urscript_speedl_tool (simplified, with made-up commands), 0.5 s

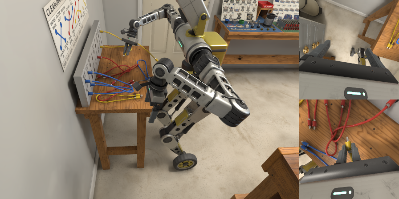R -141 710 1233, -28 86 -43, -83 0 55, 16. L 24 578 550, -19 98 -3, -15 0 99, 110. Base. Camera 1590, 3 69 73, 100 -4 0

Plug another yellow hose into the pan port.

right: speedl(in_tool([0.021, 0.216, 0.048, -0.65, 0.00, 1.09]), a=5)
right: rq_move(254)
left: speedl(in_tool([0.000, 0.000, 0.000, 0.00, 0.00, 0.00]), a=5)
left: rq_move(0)
set_base([0.000, 0.000, 0.000])
